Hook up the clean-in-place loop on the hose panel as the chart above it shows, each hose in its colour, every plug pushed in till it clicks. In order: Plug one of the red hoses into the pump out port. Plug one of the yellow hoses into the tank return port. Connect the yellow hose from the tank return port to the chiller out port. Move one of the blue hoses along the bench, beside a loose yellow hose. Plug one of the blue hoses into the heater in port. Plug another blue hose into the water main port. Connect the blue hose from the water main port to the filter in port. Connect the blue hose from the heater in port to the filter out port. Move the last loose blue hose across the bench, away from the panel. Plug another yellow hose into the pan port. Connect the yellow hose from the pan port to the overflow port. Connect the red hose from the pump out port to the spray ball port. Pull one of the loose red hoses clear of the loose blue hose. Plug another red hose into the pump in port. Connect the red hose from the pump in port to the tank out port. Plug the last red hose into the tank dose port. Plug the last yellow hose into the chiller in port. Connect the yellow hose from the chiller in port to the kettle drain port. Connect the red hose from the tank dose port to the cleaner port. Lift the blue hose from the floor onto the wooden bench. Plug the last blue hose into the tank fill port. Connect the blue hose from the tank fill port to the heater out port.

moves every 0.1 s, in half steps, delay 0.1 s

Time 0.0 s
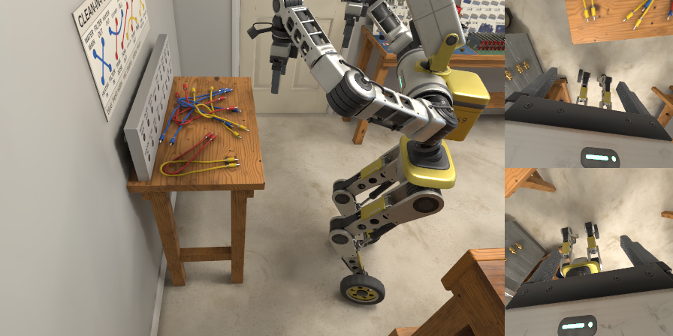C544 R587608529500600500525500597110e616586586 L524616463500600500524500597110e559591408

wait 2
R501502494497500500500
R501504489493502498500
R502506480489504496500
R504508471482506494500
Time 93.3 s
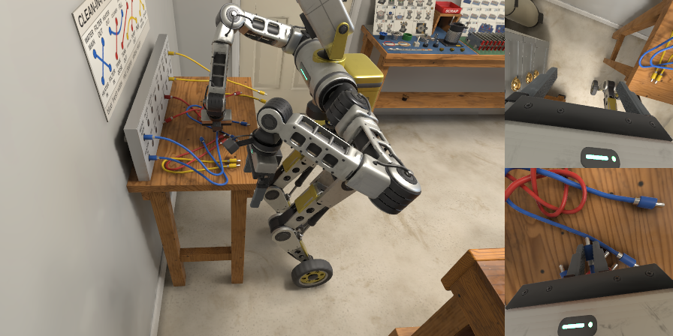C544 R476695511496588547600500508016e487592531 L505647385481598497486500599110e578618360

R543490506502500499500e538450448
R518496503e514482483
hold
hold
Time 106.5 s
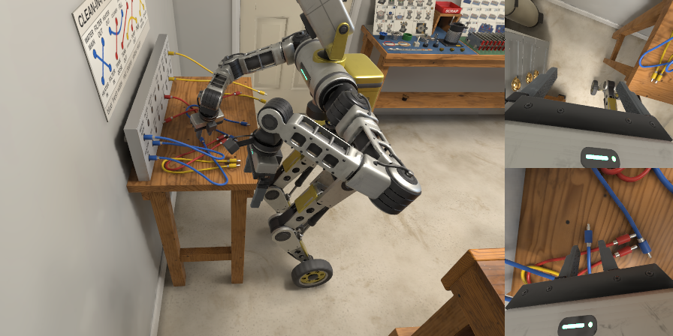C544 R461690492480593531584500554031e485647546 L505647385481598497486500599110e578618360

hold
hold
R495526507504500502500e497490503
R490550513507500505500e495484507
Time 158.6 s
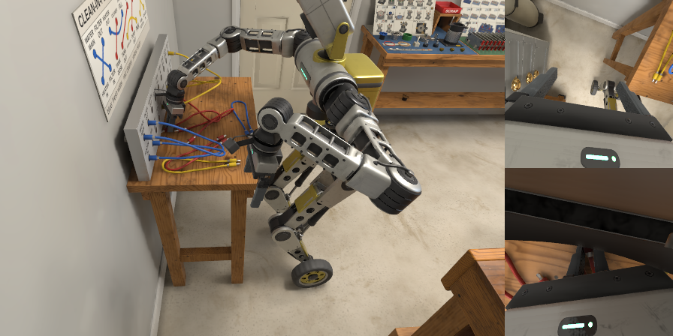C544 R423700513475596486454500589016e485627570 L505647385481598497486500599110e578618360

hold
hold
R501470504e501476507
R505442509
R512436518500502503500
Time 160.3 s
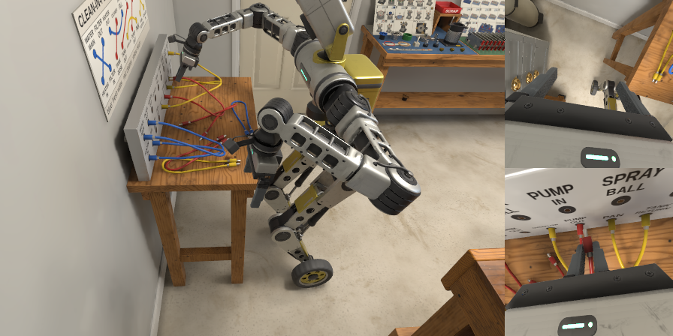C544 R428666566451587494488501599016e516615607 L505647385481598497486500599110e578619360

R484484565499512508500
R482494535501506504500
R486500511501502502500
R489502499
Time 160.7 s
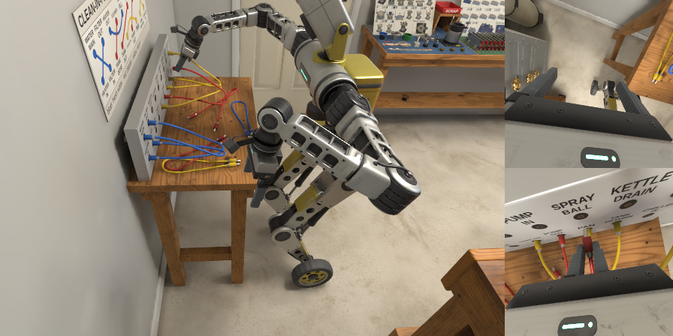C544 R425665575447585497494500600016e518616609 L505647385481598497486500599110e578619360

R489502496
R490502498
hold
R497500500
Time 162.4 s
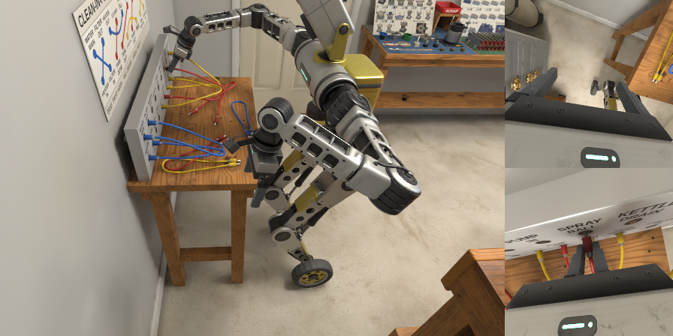C544 R417665573447585497494500600016e511616605 L505647385481598497486500599110e578619360

R480502501500500500500
R476502499
hold
hold
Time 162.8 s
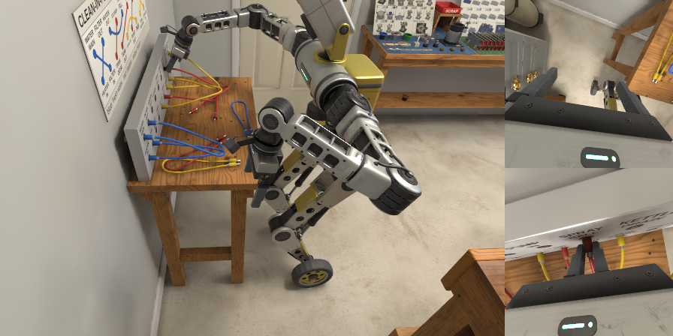C544 R416665573449586497494500600016e510615603 L505647385480598497486500599110e578619360

hold
R493502501
R500502500
R503502500
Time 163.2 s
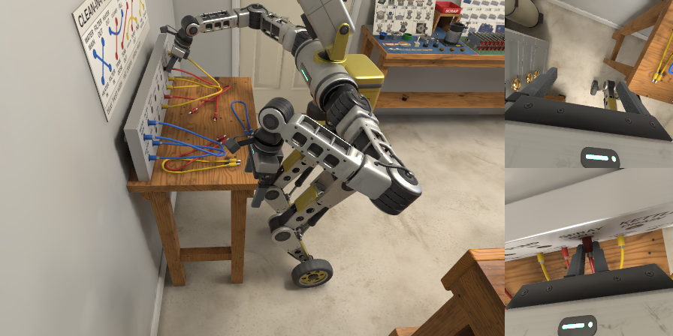C544 R416665573448585497494500600016e510616604 L505647385481598497486500599110e578619360

hold
hold
R502502499500500500515
hold
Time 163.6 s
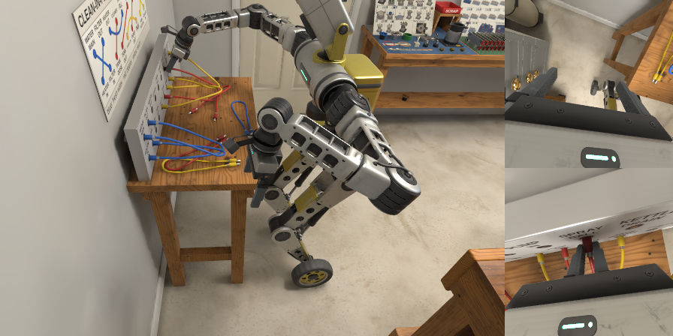C544 R416665573447585497494500600016e511616604 L505647385481598497486500599110e578619360

R500502500
hold
R503496500
R520478502e513490510
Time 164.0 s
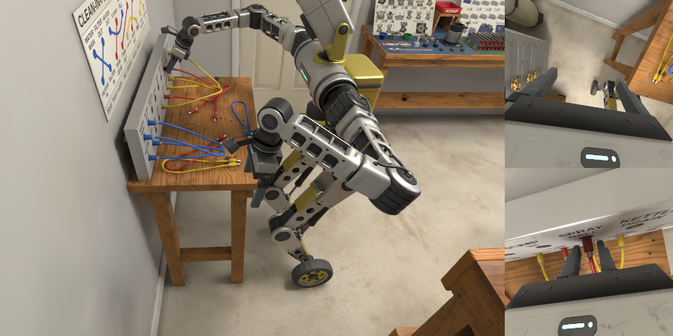C544 R416665573447585497494500600031e511616604 L505647385481598497486500599110e578619360

R539460507499502498500e529486520
R561476517501508494503e544496528
R577506530500514490500e551506531
R579524536500516487495
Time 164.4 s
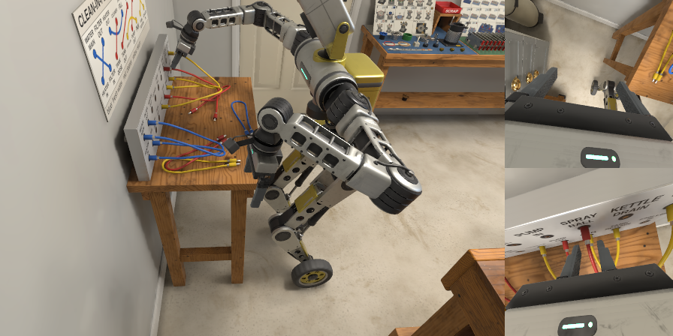C544 R426660576450586499498500600034e520615610 L505647385481598497486500599110e578618360

R579530536500516487500
R579534536498516488500
R582534536498518488500
R582534536500518487500
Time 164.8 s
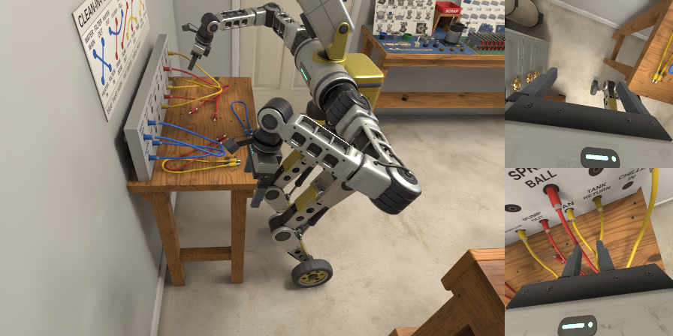C544 R443667584457590504510501599028e532618615 L505647385481598497486500599110e578618360

R582534534500516487500
R580532535498516488503
R580530538498518488497
R579532536495518488500
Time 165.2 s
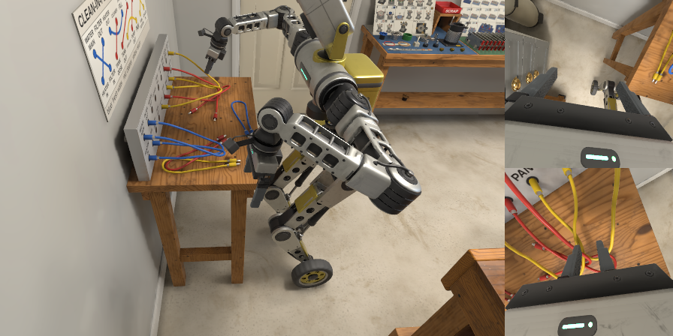C544 R461674591466594508523500597031e547621618 L505647385481598497486500599110e578618360

R579534533495516488497e569518503
R576530533497514490500
R565520529498512491500
R538512518499508493500
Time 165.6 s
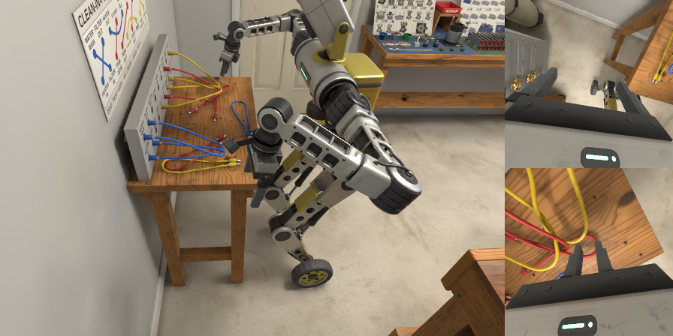C544 R478680598474596509534500594024e561624618 L505647385481598497486500599110e578618360

R512504505
hold
hold
R495526497498500494503
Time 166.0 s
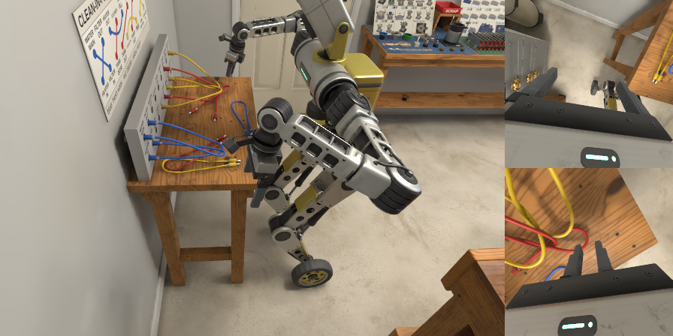C544 R481681600476597509536500593024e562624618 L505647385481598497486500599110e578618360

R491552495494500487500
R486564496493500485495
R486564499494500487500
R490554500
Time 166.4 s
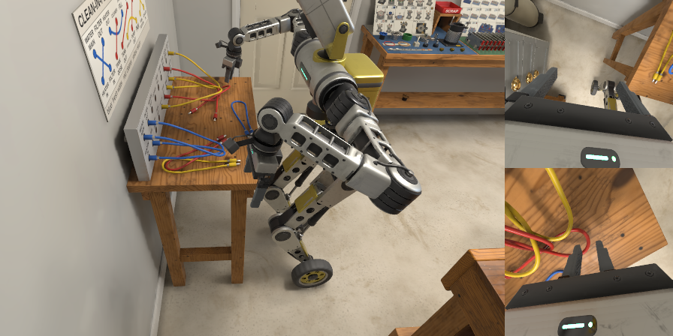C544 R479692599485599506536500593022e552622619 L505647385481598497486500599110e578618360

R494540502500500497500
R498522501
hold
hold
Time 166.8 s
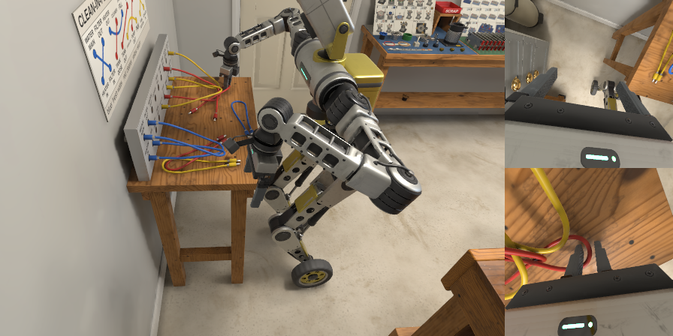C544 R478699599487599505536500593022e549622619 L505647385481598497486500599110e578618360

R500500500500500500478
hold
hold
hold
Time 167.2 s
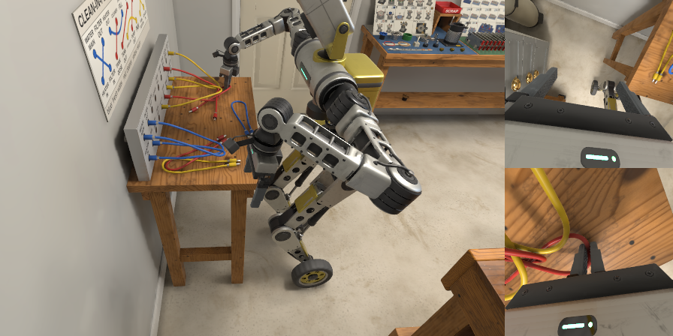C544 R478699599487599505536500593008e549622619 L505647385481598497486500599110e578618360

hold
hold
R502486519501500502500
R504474536505500503500
R507466546507500502500
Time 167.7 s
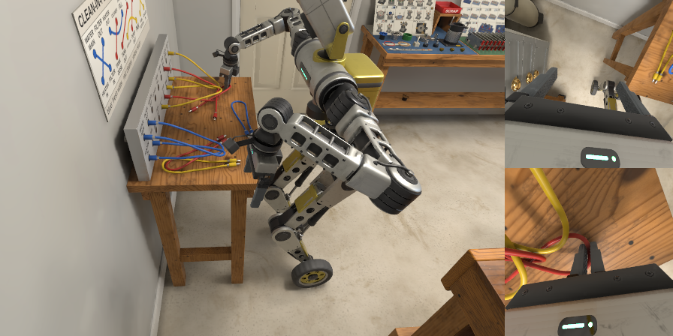C544 R478697602487599506536499593008e552622619 L505647385481598497486500599110e578618360

R505464547508500501500e528508500
R504462549507500502500e528510500
R505462550508500504500e526506500
R502460547507500505500e523502499
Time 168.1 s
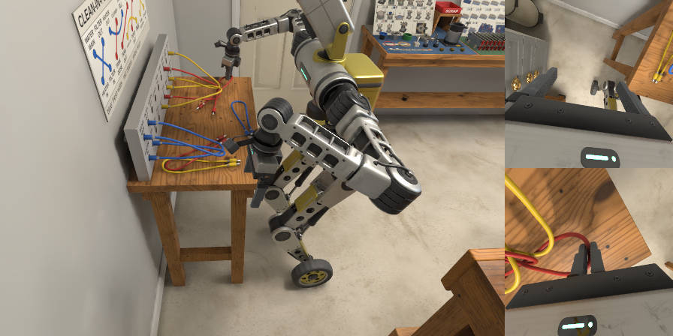C544 R479689612485598511536495593008e558624619 L505647385481598497486500599110e578618360

R498458545504500505500e520504499
R496452542499502508500e522508498
R496446539497504513500
R498444538496504514500
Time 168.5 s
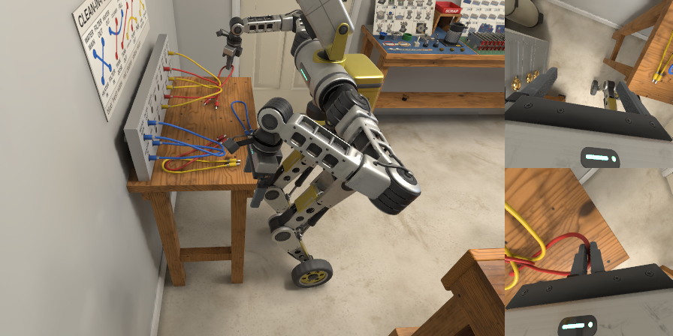C544 R479680621479597513537496593008e563625618 L505647385481598497486500599110e578618360

R498442535494502515500
R497442531494504518500
R499440527494504518500
R497436521494504515500
